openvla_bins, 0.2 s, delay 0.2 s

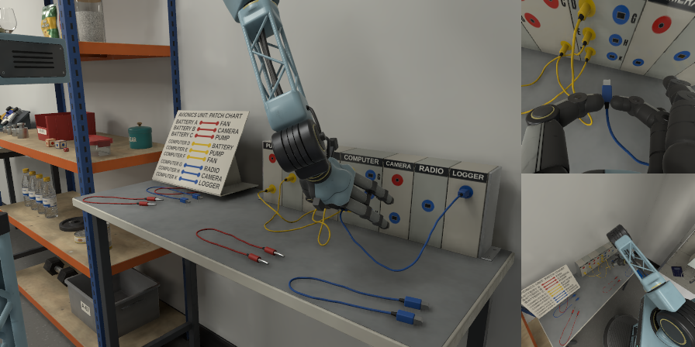R 201 78 974, 47 47 75, 83 5 -55, 9, tips 0 -18 158, 30 94 177, 0 14 160, -30 95 177. Base. Camera 412, -1 -97 -24

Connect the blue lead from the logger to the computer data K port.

139 132 147 129 142 134 0 128 128 128 128 128 128 128 128 128 128 128 128 128 128 128
